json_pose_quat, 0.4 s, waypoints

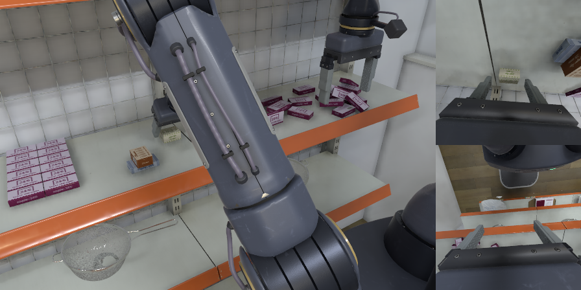R 324 -152 1131, 0 0 -100, 0 100 0, 110. L 586 138 1007, 60 -1 -80, 1 100 0, 72. Camera -144 422 1422, 74 -42 -52, -50 -86 -2
{"right": {"position": [0.324, -0.152, 1.131], "rotation": [0.001, 0.000, -1.000, 0.000], "gripper": 0.110}, "left": {"position": [0.586, 0.138, 1.007], "rotation": [0.318, 0.003, 0.948, -0.002], "gripper": 0.072}}

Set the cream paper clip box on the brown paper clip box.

{"left": {"position": [0.599, 0.137, 0.993], "rotation": [0.319, 0.003, 0.948, -0.002]}}
